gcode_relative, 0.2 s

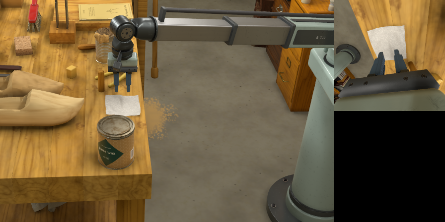R 974 339 73, 0 0 -100, 100 -3 0, 28. Camera 1031 1923 1074, -11 -82 -57, -99 10 5

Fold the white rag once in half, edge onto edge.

G91 G1 X-2.5 Y3.3 Z-27.3 A0.0 B0.0 C-0.9 S28.4
